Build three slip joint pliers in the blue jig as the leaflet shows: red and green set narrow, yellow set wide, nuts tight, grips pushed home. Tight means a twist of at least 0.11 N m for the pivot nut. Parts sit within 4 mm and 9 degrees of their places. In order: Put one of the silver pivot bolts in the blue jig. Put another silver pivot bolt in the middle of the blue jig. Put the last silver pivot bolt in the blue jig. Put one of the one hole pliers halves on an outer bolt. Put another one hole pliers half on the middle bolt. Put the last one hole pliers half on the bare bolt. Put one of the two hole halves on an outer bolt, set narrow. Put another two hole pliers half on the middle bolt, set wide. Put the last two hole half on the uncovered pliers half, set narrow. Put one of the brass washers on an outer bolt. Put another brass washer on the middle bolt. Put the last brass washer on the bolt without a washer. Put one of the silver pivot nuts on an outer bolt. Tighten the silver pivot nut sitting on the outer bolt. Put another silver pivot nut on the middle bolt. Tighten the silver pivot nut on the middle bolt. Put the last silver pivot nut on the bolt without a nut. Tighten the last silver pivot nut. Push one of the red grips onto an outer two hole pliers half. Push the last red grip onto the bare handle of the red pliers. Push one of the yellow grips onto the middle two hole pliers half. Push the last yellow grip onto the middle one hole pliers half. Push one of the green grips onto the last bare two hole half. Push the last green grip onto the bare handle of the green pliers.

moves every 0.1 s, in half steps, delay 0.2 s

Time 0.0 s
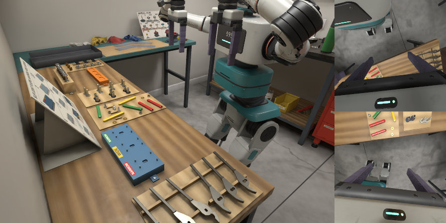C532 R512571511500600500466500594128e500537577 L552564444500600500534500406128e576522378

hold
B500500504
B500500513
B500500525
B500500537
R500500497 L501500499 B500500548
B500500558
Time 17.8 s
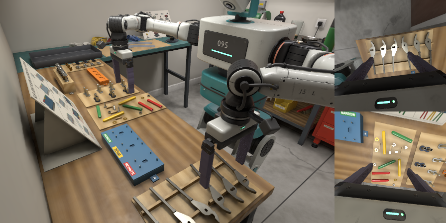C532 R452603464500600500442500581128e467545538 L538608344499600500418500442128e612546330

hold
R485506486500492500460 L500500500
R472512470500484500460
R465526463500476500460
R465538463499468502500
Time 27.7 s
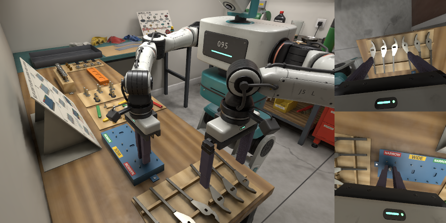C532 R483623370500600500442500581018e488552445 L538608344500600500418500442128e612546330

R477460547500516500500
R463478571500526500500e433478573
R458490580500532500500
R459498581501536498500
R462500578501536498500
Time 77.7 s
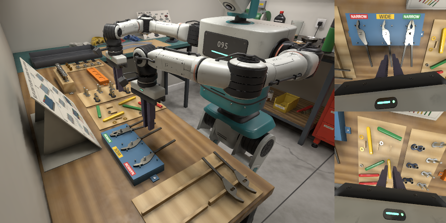C532 R443612476500600500442500582018e471549546 L488616401499600500423499564015e549548355

L584500437499438497500
L584502437499438497500
L584502437501438498500
L585500438501438498500
L585502438501438498500e596494462
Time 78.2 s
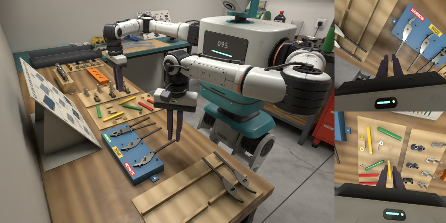C532 R443613476500600500442500582018e471549546 L514616382499600500400499504015e572547338

L582502439499440497500e596496469
L576506445501446496500e588506478
L568512451501456498500e586510485
L551522462501472498500
L534526474499486497500
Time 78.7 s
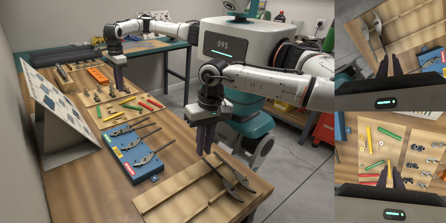C532 R443612476500600500442500582018e471549546 L533617368499600500409499458015e599548330

L515518488
L504504498
hold
L500500500
L500502500
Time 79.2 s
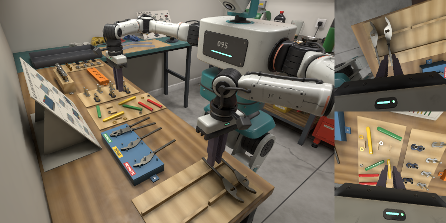C532 R443612476500600500442500582018e471549546 L537620365500600500412500453015e604549330

L500514500
L501528498
L501532498500498500500
L500526500
L499514502
L500506500
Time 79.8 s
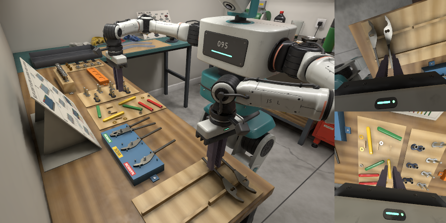C532 R443612476500600500442500582018e471549546 L537626364500600500412500452015e603552329

hold
L500500500
L500498500500500500485
hold
L500500500
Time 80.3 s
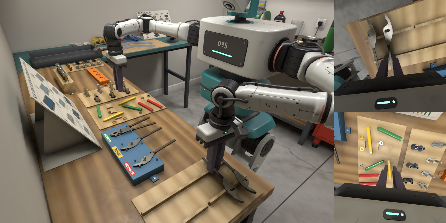C532 R443612476500600500442500582018e471549546 L537627364500600500412500452015e603552329

hold
hold
hold
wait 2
L496472502500504500500
L491446506500510500500
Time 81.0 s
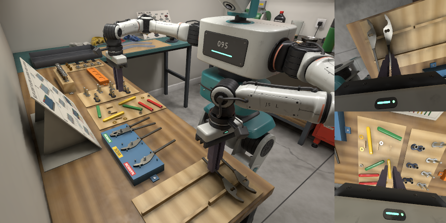C532 R443612476500600500442500582018e471549546 L537627364500600500412500452007e603552329

L471446522500532500500
L450460537500556500500e435476508
L435476546500568500500e416480515
L432488549500570500500e413492520
L432496549500570500500e418496523
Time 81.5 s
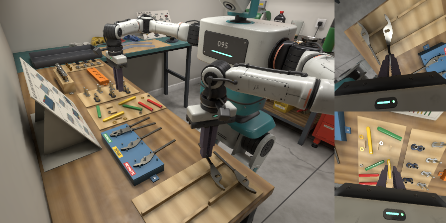C532 R443613476500600500442500582018e471549546 L527616372500600500401500489007e590547331

L432500549502572501500
L431500551501572503500
L430498550501572503500
L431498548501572503500
L432500549501568503500
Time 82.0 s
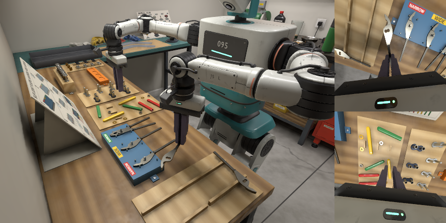C532 R443612476500600500442500582018e471549546 L508615386501600500417500555007e568547340

L432504549499560502500e433500552
L435508546499548502500e440500552
L451516535501526503500e458504539
L470524521e475514524
L485516509e488510511
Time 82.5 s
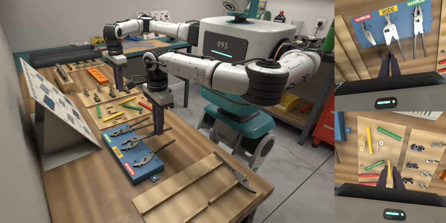C532 R443612476500600500442500582018e471549546 L491617398501600500453501588007e551548353

hold
L500500500
hold
hold
hold
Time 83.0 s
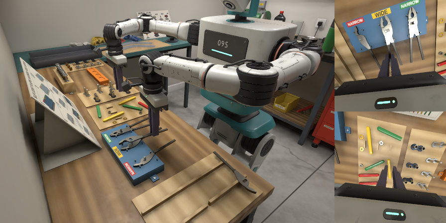C532 R443613476500600500442500582018e471548546 L489620400500600500453500588007e549550355

L501502498
L501504498
L500506500
L500508500
L500510500
L500510500
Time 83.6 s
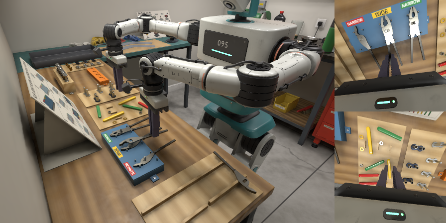C532 R443612476500600500442500582018e471548546 L489621399500600500453500588007e550551355

L500510500
L500510500
L500510500
hold
hold
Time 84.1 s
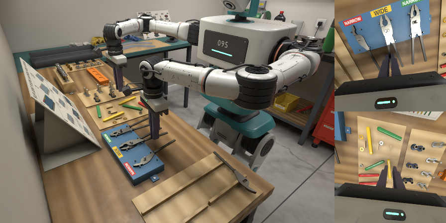C532 R443612476500600500442500582018e471548546 L489624399500600500453500588007e550552355

hold
L500502500500500500514
L500502500500500500508
hold
hold
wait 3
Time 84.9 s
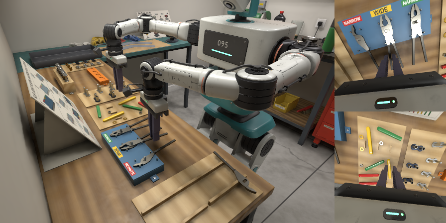C532 R443612476500600500442500582018e471548546 L489624399500600500453500588015e550552355

hold
L508476495500498500500
L521456490500490500500
L547460476500470500500
L570478462500450500500e556484451
L584490455501438498500e572484444
L588496452501434498500
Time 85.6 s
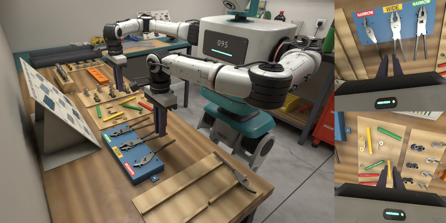C532 R443613476500600500442500582018e471548546 L499617394499600500435499576015e558548347

L590500453499432497500
L590500453499430497500
L590500453499430497500
L590500453501430498500
L588502452501430498500
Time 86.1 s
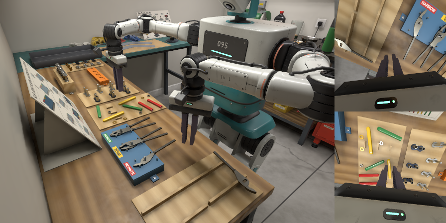C532 R443612476500600500442500582018e471549546 L526616380499600500401499514015e582547334

L588502452499432497500
L583506456499438497500e601500492
L573512461499446497500
L556520472499464497500
L536524481499482497500
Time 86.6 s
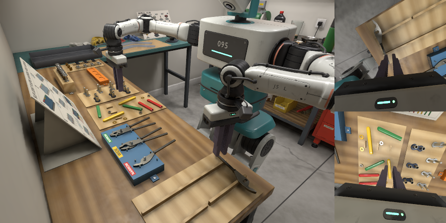C532 R444612476500600500442500582018e471548546 L547618369499600500408499460015e611549330

L518516490
L505506496500498500500
L500502500500500500500
hold
L500502500
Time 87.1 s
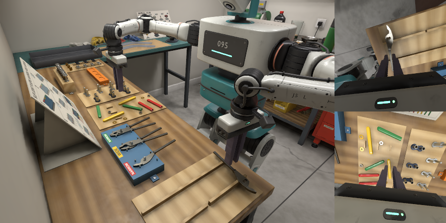C532 R443612476500600500442500582018e471548546 L551621367500600500412500453015e617550330

L500514500500498500500
L498526499
L499530497
L500526500
L500516500
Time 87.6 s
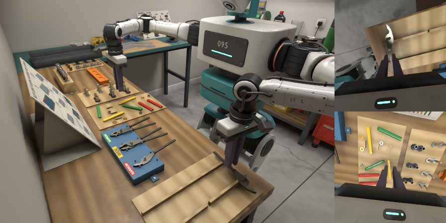C532 R443612476500600500442500582018e471548546 L551626366500600500412500452015e617552330

hold
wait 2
L500498500500500500485
hold
L500500500
hold
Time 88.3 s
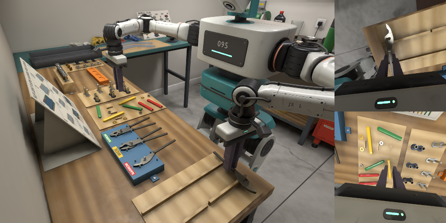C532 R443612476500600500442500582018e471548546 L551628366500600500412500452015e617553330

hold
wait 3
L497474501500502500500
L492448502500510500500
L470446506500534500500
L443460511500558500500e438476496
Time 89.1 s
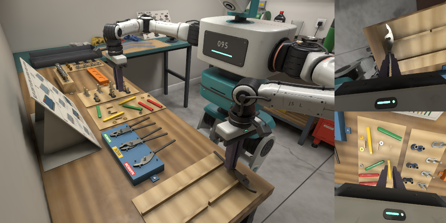C532 R443612476500600500442500582018e471548546 L551624366500600500411500454007e616551330

L430476512500568500500
L427486513500570500500
L426494514500570500500
L425500513499570502500
L425500513501572503500
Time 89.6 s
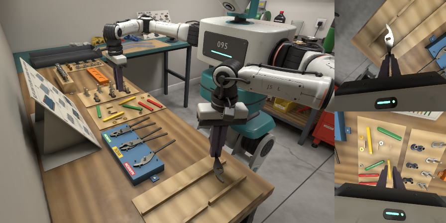C532 R443612476500600500442500582018e471549546 L534616370501600500400501510007e596548330

L426500514501572503500e437496516
L426500514501570503500e434496521
L425500513499568502500e434502524
L425504513499562502500e437500528
L427508513501550503500
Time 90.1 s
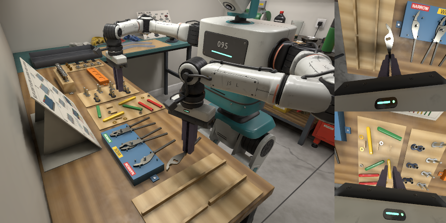C532 R443612476500600500442500582018e471548546 L514616374501600500429500571007e576548336

L443516511501528503500
L465522506
L484516502
L496506499
hold
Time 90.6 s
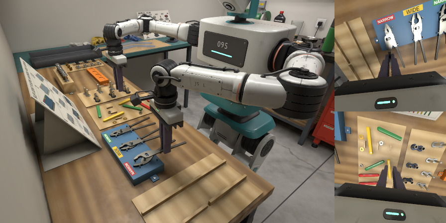C532 R443612476500600500442500582018e471549546 L499620376500600500454500589007e565550342

hold
L500500500
L498502499
L498504499
L500506500
L502510501
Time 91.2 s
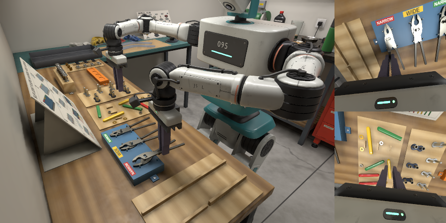C532 R443612476500600500442500582018e471549546 L498621376500600500453500588007e565550342

L502512501
L502512501
L502512501
hold
L500504500
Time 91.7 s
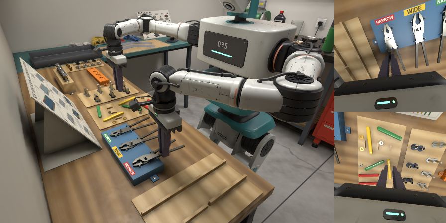C532 R443612476500600500442500582018e471549546 L498624376500600500453500588007e565552341

L498504499
hold
L498504499
L498502499
L498498499
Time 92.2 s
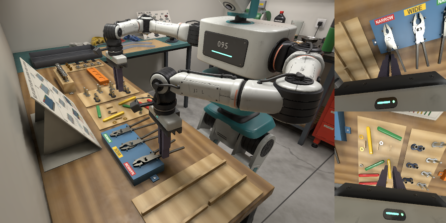C532 R443613476500600500442500582018e471549546 L498625376500600500453500588007e565552342

L498498499
L497500501
L499502502
L502500501
hold
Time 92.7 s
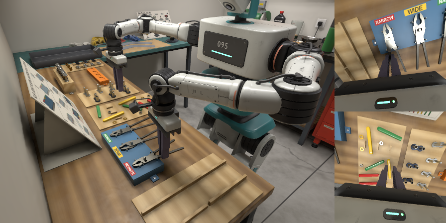C532 R443612476500600500442500582018e471549546 L498625376500600500453500588007e565552342

L500500500
L500500500
L500500500500500500514
L500500500500500500508
hold
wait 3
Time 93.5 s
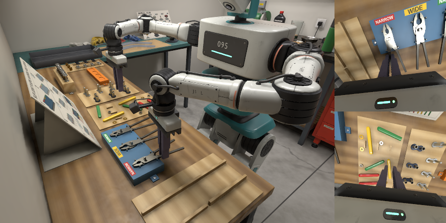C532 R443612476500600500442500582018e471549546 L498625376500600500453500588021e565552342

hold
hold
R506500476500508500507 L500476500
R511500450500518500500 L503450499
R513500439500526500500 L512436489
R515500436500534500500 L527434480
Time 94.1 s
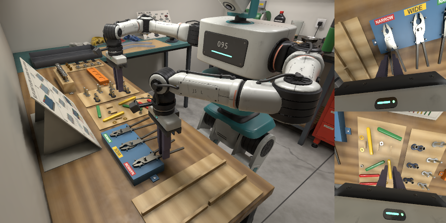C532 R444612472500600500446500584018e468548542 L498621376500600500453500588015e565550342

R516500434500536500500 L547446464e550472475
R515500433500536500500 L563466450e568480468
R516506434500538500500 L573486443e578494467
R515514436499538502500 L577496440e586502470
R514526442497536501500 L577500440
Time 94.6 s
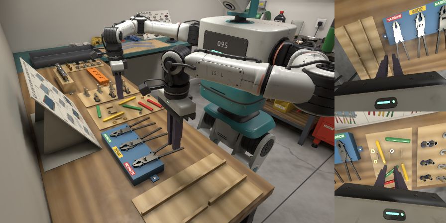C532 R448613454500600501476499597025e462547526 L510607367499600500453500588015e581544334

R510534452498534499500 L577500440
R506540468500526500500 L577500440
R504540483499516502500e498510489 L579500441
R502526494e499506497 L576500442
L571500446
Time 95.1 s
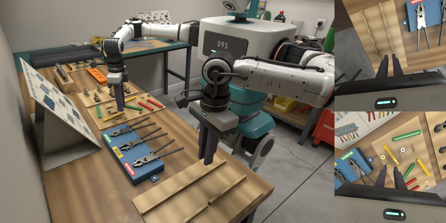C532 R451621441500600501506499600025e460550515 L532607350499600500453499588015e607547330

L556500458
L540500468
L520500484
L507500497
hold
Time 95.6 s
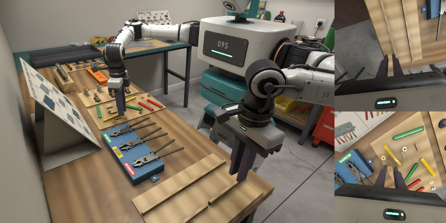C532 R452623441500600500507500600025e460550515 L547607338499600500453499588015e622549331

L500500500
R503502499
R509516501
R514530500
R510536499500502500500
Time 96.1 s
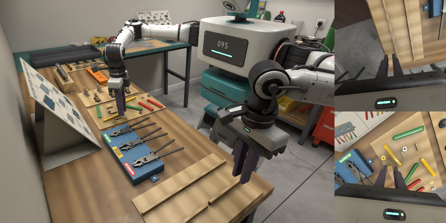C532 R453625441500600500507500600025e460551516 L548607338500600500453500588015e622549331

R504534501
R500520500
hold
hold
R500502500500500500488
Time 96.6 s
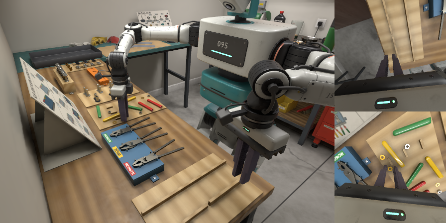C532 R454631441500600500508500600025e460554515 L547607338500600500453500588015e622549331

hold
hold
hold
hold
hold
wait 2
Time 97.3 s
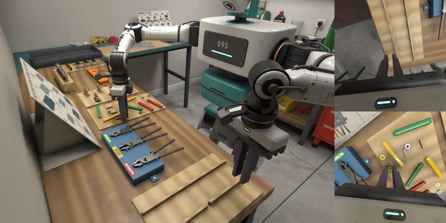C532 R454631441500600500508500600016e460554515 L547607338500600500453500588015e622549331

R500474500
R502448497
R509436475e499468480
R520442451e497466453
R529460430501498498500
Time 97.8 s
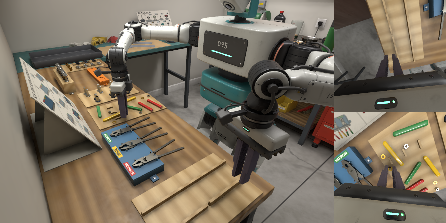C532 R455622439500600500508500600016e460550514 L547607338500600500453500588015e622549331

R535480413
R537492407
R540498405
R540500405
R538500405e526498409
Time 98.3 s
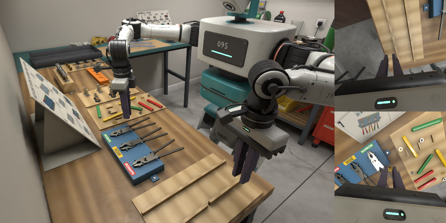C532 R463616418501600501507499600016e461547490 L547607338500600500453500588015e622549331

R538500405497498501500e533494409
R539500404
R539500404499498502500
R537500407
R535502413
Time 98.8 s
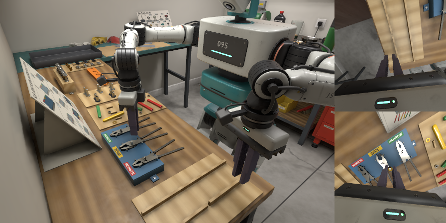C532 R474616392501600501506499600016e472547463 L547607338500600500453500588015e622549331

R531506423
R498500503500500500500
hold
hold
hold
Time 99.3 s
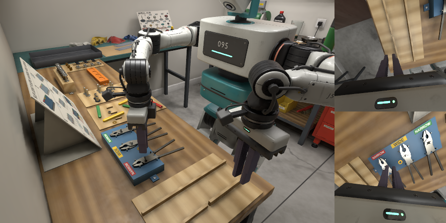C532 R479616379501600502506498600013e479549453 L547607338500600500453500588015e622549331

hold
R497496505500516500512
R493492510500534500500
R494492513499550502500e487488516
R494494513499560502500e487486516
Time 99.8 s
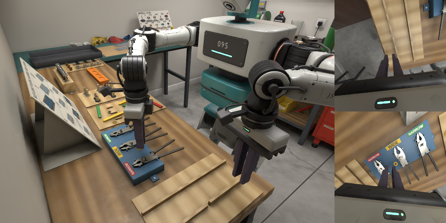C532 R479616380501600501519499598013e478548455 L547607338500600500453500588015e622549331

R493496515500564500500
R492498516500564500500
R492500516499562502500
R493502515499554502500
R493512515500534500500
